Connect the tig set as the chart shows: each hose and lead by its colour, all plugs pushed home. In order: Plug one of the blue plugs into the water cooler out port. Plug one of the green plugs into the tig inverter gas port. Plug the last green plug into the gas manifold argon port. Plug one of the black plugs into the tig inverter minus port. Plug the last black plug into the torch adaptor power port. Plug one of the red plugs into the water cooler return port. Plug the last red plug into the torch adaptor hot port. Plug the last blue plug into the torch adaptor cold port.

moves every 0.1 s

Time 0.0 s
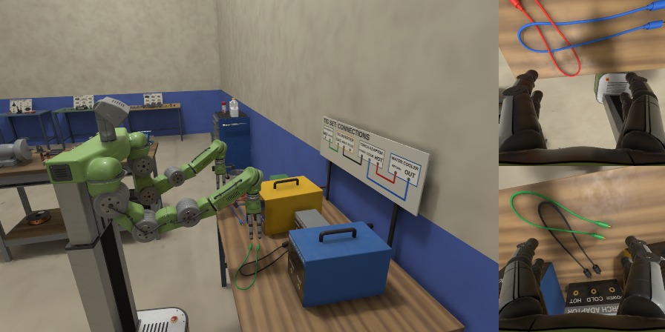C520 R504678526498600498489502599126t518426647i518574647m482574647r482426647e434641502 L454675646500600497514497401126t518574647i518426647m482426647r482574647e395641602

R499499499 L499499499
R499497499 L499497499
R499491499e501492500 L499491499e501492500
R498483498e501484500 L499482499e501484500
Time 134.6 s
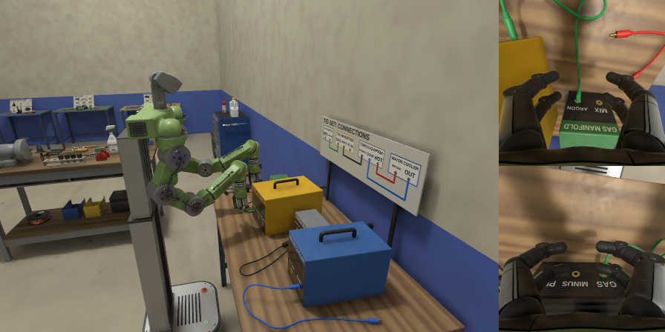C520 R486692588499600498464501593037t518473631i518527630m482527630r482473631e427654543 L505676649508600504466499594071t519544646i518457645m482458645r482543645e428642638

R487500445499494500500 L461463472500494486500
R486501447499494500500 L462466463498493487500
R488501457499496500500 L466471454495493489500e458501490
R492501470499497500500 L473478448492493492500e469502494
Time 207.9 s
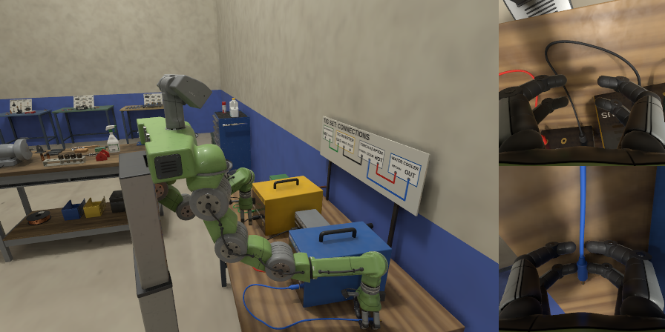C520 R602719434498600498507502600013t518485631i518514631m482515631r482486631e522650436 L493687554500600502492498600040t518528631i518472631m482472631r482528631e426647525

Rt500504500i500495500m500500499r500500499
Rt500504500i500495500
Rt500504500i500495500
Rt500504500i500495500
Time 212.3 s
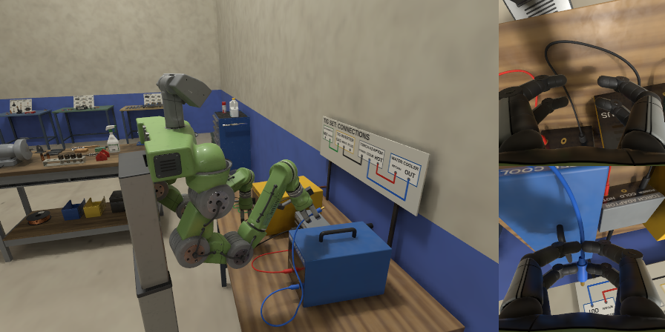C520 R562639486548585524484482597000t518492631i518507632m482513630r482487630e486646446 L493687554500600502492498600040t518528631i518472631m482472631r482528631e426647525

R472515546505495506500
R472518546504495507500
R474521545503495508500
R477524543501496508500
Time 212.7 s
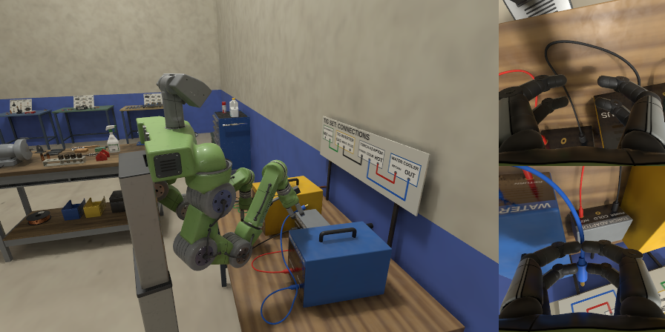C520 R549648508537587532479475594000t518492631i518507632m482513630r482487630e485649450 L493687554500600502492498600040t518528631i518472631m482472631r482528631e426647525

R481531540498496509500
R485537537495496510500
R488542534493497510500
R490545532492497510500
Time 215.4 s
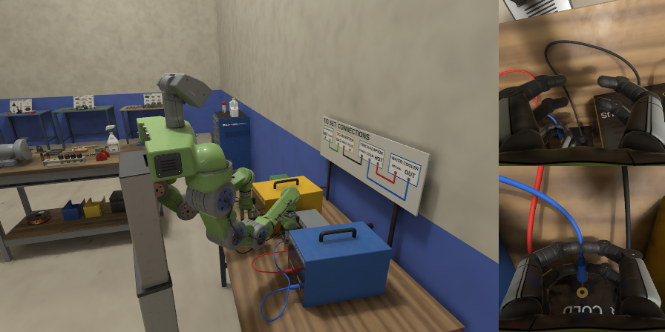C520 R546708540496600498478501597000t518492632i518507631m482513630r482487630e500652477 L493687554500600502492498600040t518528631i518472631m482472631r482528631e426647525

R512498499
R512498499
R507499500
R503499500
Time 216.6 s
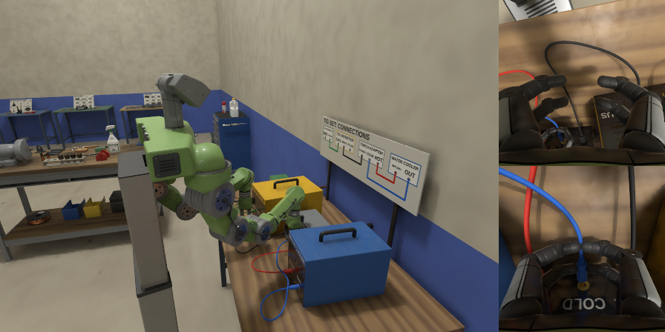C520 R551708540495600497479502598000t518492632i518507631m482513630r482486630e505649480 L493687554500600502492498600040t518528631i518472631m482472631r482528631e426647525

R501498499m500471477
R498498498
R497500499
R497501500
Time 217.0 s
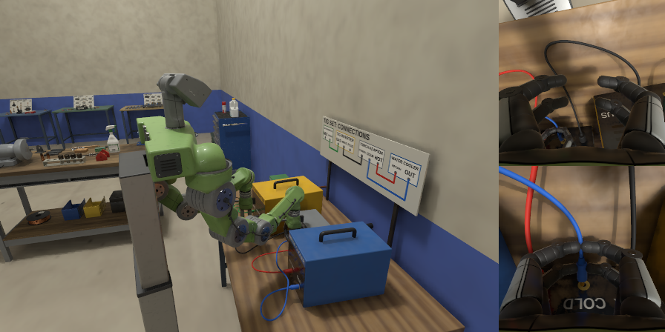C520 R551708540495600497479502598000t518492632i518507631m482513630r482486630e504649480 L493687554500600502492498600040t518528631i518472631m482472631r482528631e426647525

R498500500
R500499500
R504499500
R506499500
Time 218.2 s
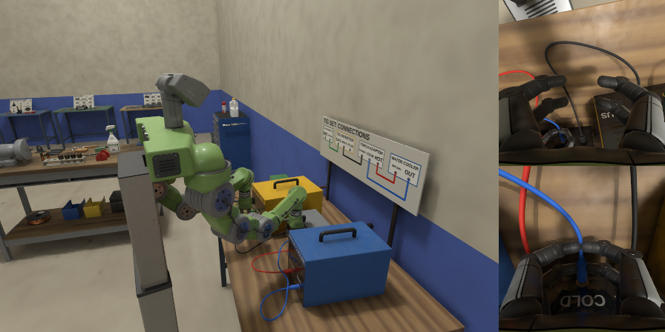C520 R554708541495600497479502598000t518492632i518507631m482513630r482486630e507647482 L492687554500600502492498600040t518528631i518472631m482472631r482528631e426647525

R514499502
R512500501
hold
R507500500
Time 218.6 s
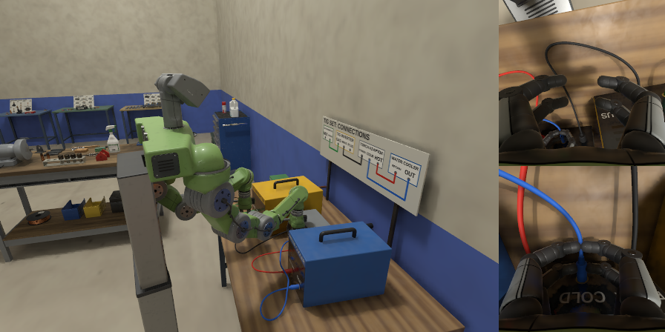C520 R555708542495600497479502598000t518492632i518507631m482512630r482486630e508646482 L492686554500600502492498600040t518528631i518472631m482472631r482528631e426647525

R504500499
R501500499
R500500499
R500500499
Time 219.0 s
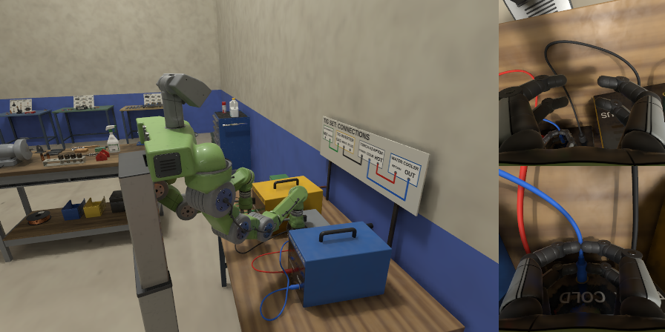C520 R555708542496600497479502598000t518492632i518507631m482512630r482486630e507647482 L493687554500600502492498600040t518528631i518472631m482472631r482528631e426647525

hold
hold
R499499499
hold
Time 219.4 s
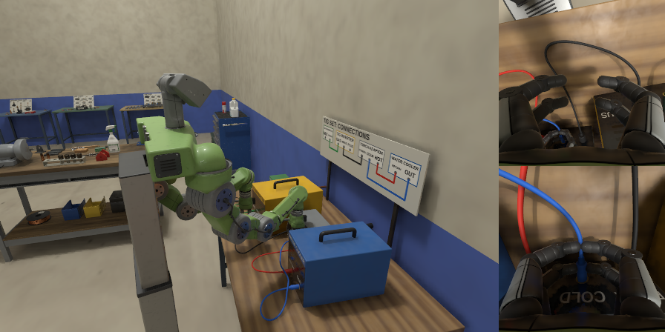C520 R555708542496600497479502598000t518492632i518507631m482512630r482486630e507647482 L493687554500600502492498600040t518528631i518472631m482472631r482528631e426647525

hold
hold
R499499499
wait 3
Ri500470474m500472478r500529478
Rt500512488i500481484m500481486r500520486
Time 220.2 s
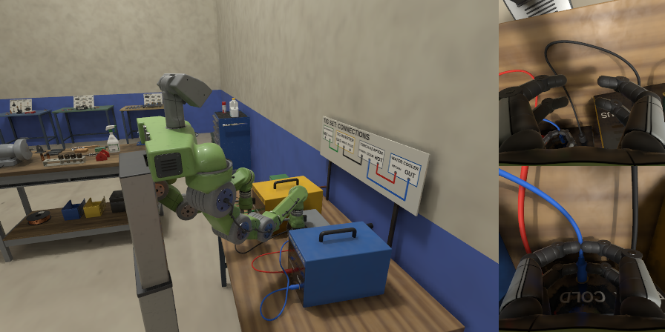C520 R555708542495600497479502598000t518492632i518507631m482512630r482486630e507647482 L493687554500600502492498600040t518528631i518472631m482472631r482528631e426647525

Rt500495497i500502495m500499496r500502496
Rt500484500i500517499m500511500r500490500
Rt500483501i500520500m500514501r500488501
Rm500514502r500487502
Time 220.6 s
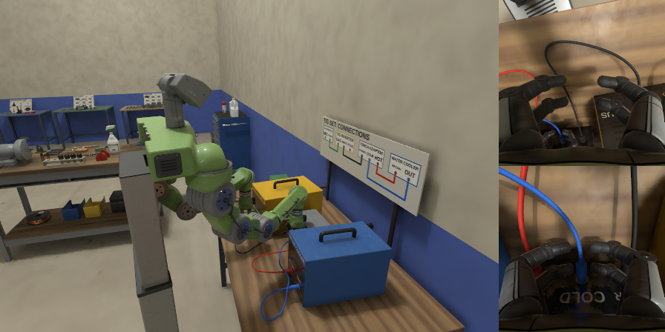C520 R555708542495600497479502598029t518476632i518522630m482523630r482478630e507647482 L493687554500600502492498600040t518528631i518472631m482472631r482528631e426647525

Rt500496500i500507501m500506501r500494501
Rm500501500r500499500
Rt500501499
Rm500499500
R499497499
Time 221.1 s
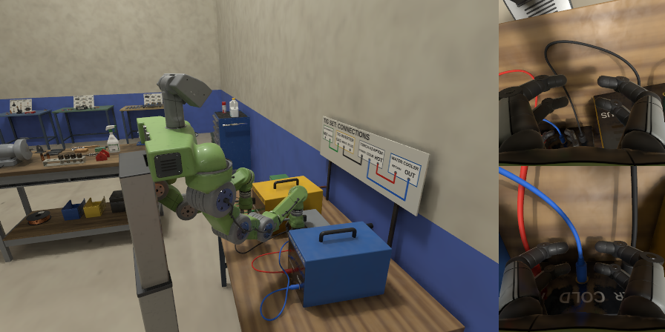C520 R555708542495600497479502598035t518475631i518526631m482526631r482474631e507647482 L493687554500600502492498600040t518528631i518472631m482472631r482528631e426647525

R495486498
R490474497501500499500t500496500i500503500m500503500r500497500
R481460496t500492501i500507501m500508501r500492501
R471453494500500499500r500493501
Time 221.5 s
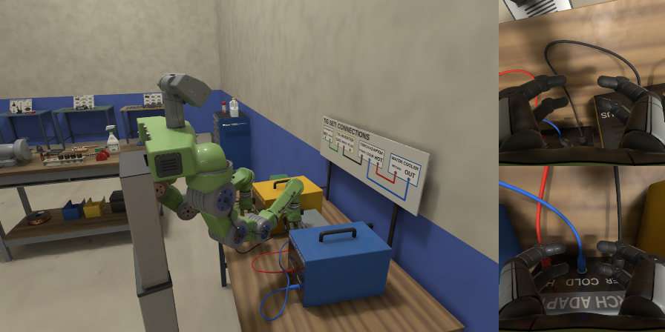C520 R550695541497600499479501598044t518469631i518530631m482530631r482470631e504647480 L493687554500600502492498600040t518528631i518472631m482472631r482528631e426647525

R461457492500500499500i500505501m500505501
R457468490499500499500
R465482492499500500500
R478491495500500500500
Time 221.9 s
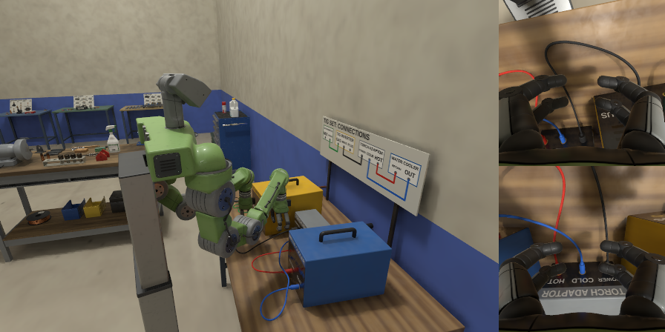C520 R536684538499600499479501598050t518467632i518533632m482533632r482467632e495646475 L493687554500600502492498600040t518528631i518472631m482472631r482528631e426647525

R490497498
R496498499
hold
hold
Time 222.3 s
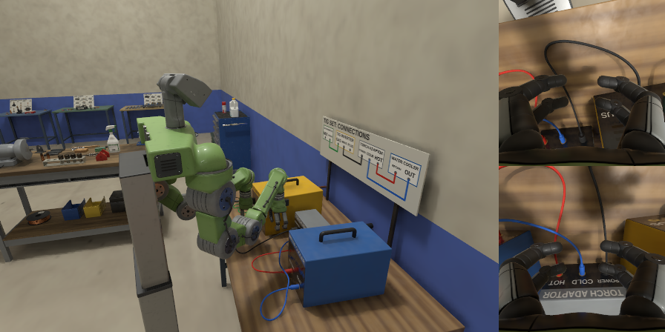C520 R534683537499600499479501598050t518467632i518533632m482533632r482467632e494646474 L493687554500600502492498600040t518528631i518472631m482472631r482528631e426647525

hold
hold
hold
hold
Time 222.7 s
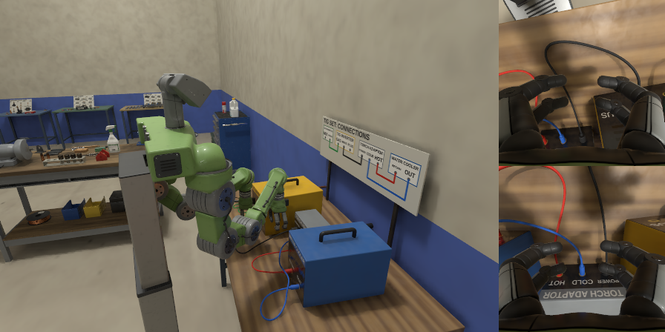C520 R533683537499600499479501598050t518467632i518533632m482533632r482467632e494646474 L493687554500600502492498600040t518528631i518472631m482472631r482528631e426647525

hold
hold
R499499499
hold
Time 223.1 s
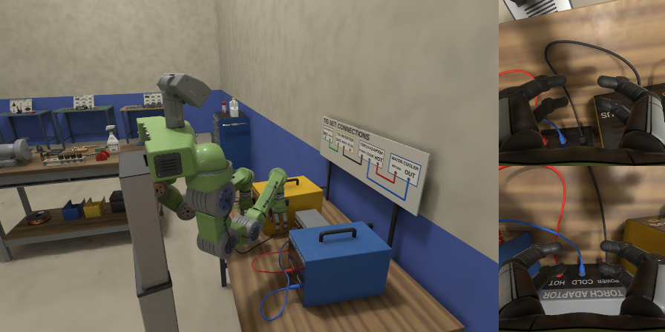C520 R533683537499600499479501598050t518467632i518533632m482533632r482467632e494646474 L493687554500600502492498600040t518528631i518472631m482472631r482528631e426647525

hold
hold
hold
hold
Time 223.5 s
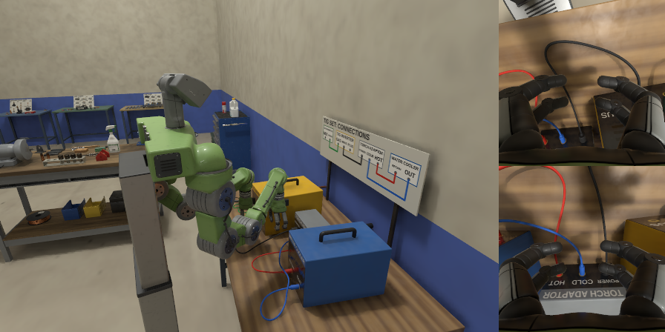C520 R533683537499600499479501598050t518467632i518533632m482533632r482467632e494646475 L493687554500600502492498600040t518528631i518472631m482472631r482528631e426647525

done
